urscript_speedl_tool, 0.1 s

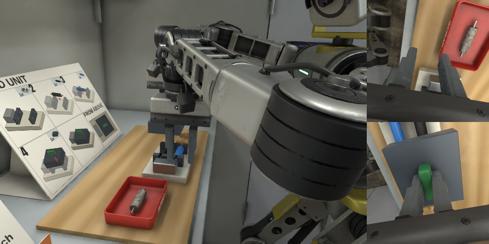R -40 222 711, 0 100 0, -99 0 16, 13. L 1 233 460, 0 100 0, -99 0 16, 31. Base. Camera 376, 1 33 94, 100 -3 0

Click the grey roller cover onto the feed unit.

speedl(in_tool([0.136, -0.055, 0.025, 0.00, 0.00, 0.00]), a=5) # right
rq_move(255) # right
speedl(in_tool([0.000, 0.000, 0.000, 0.00, 0.00, 0.00]), a=5) # left
rq_move(184) # left
set_base([0.000, 0.000, 0.00])
